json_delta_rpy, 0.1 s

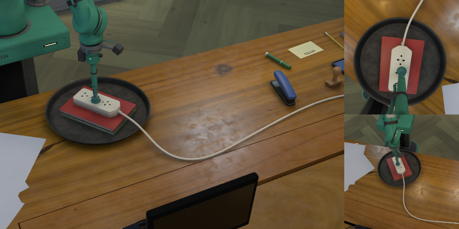R 492 152 57, -1 0 -100, 74 -67 -1, 40. Camera 1750 -346 1148, -64 41 -65, 51 86 4

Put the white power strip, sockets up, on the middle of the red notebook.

{"arm": {"position": {"x": -1.0, "y": -0.6, "z": 10.3}, "rotation": {"roll": 2.9, "pitch": -0.2, "yaw": -1.4}}}
